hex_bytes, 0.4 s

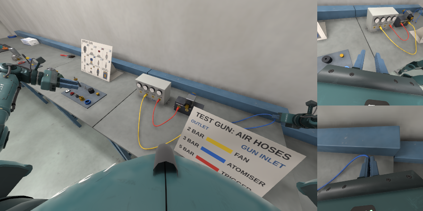R 690 500 375, 16 71 69, 97 0 -23, 4. L -452 344 472, 70 59 41, 49 3 -87, 29. Base. Head 3 47. Camera 571, 0 73 68, 100 0 0

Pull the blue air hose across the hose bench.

B2A7044937C67F77A5FFF800800800800800800BBF800800800800800
